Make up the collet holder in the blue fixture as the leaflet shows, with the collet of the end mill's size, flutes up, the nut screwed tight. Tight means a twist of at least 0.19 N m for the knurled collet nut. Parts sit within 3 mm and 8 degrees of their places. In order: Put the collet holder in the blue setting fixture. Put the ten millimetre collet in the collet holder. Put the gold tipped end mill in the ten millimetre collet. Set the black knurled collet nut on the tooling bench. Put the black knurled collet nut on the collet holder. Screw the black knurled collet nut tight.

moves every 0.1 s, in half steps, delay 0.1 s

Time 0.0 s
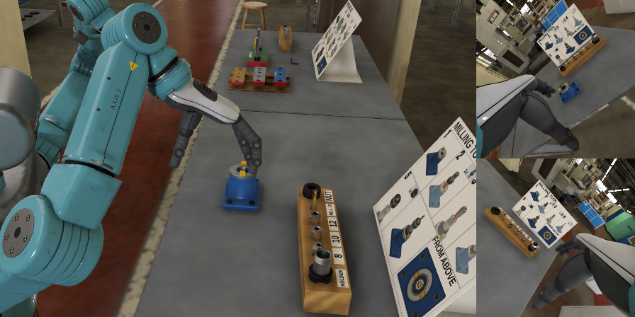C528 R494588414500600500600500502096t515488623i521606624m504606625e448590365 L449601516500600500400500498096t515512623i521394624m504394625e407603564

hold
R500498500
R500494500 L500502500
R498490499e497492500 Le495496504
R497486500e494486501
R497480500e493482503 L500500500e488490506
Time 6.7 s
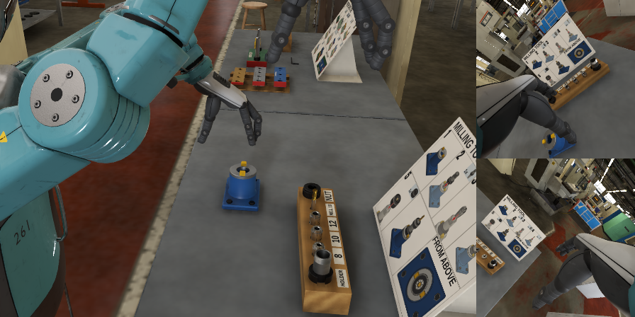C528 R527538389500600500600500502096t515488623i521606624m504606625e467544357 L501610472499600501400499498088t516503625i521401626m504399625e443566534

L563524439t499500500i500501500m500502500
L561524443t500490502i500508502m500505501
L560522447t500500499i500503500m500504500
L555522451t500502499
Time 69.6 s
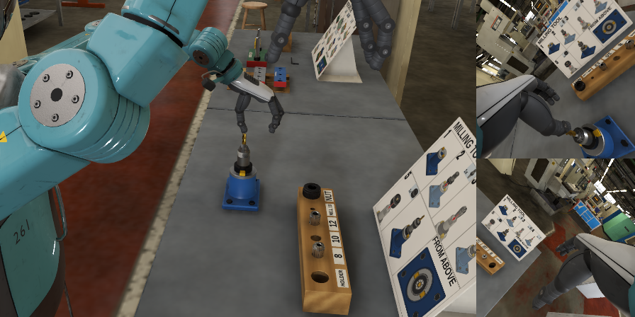C528 R527538389500600500600500502096t515488623i521606624m504606625e467544357 L519620514506600507400506498051t515486624i521420626m504420625e429578543

L564512472496500502500
L563518471496500502500t500502500i500498500
L562526475498500503500m500499500
L560534479498500503500t500502500m500499500
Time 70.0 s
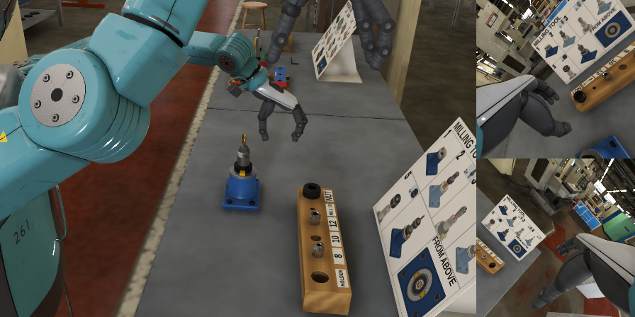C528 R527538389500600500600500502096t515488623i521606624m504606625e467544357 L533623508503600503400503498055t515488624i521418626m504418625e442578536

L557542479498500503500e551506463
L552550478496500502500i500499500m500498500
L546556481t500501500
L536560484499500502500t500502500i500498500
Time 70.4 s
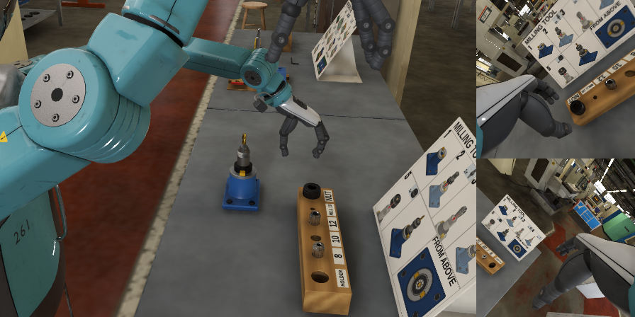C528 R527538389500600500600500502096t515488623i521606624m504606625e467544357 L544633503500600501400500498057t515489624i521417626m504417625e453581528

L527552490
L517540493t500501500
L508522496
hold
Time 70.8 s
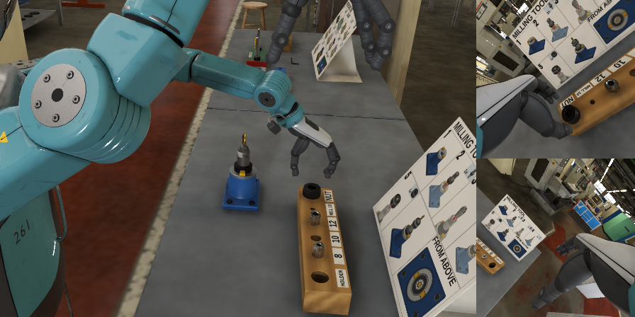C528 R527538389500600500600500502096t515488623i521606624m504606625e467544357 L549643501500600501400500498060t515491624i521416626m504416625e457585524

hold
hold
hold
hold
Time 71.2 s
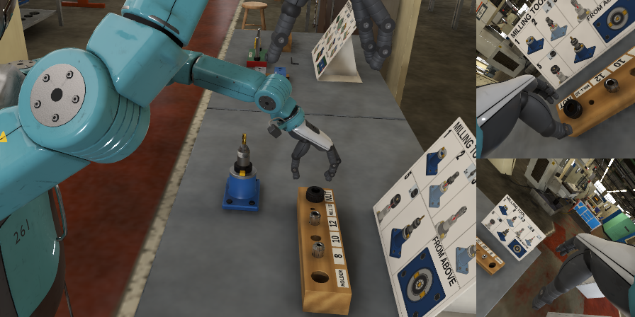C528 R527538389500600500600500502096t515488623i521606624m504606625e467544357 L549643501500600501400500498060t515491624i521416626m504416625e457585524

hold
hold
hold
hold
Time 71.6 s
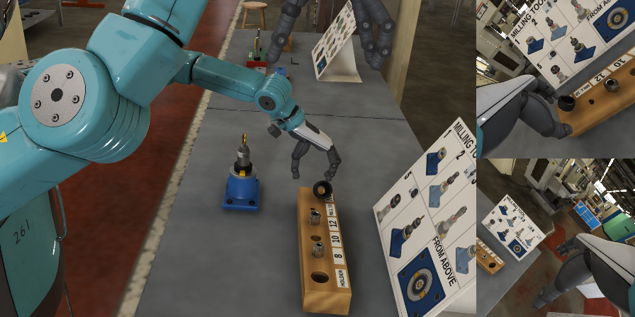C528 R527538389500600500600500502096t515488623i521606624m504606625e467544357 L549643501500600501400500498060t515491624i521416626m504416625e457585524

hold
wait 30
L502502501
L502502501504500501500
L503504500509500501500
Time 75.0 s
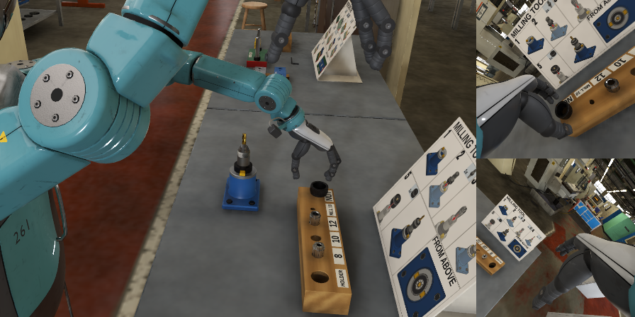C528 R527538389500600500600500502096t515488623i521606624m504606625e467544357 L549643501500600502400500498060t515491624i521416626m504416625e457585524

L504504498513500499500
L507504497517500500500
L507504497520500500500
L507504497522500501500
